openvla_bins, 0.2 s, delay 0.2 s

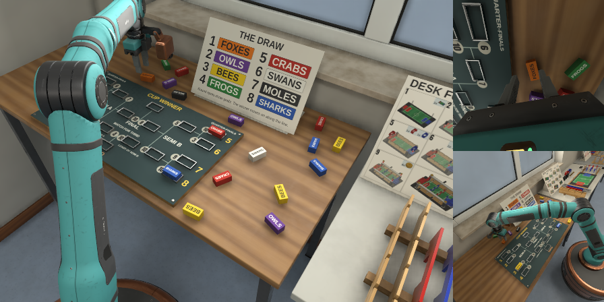R -314 -316 1278, 0 71 71, 35 -66 66, 42. Camera 1556, 0 -70 -71

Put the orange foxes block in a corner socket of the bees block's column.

128 129 129 128 128 128 97
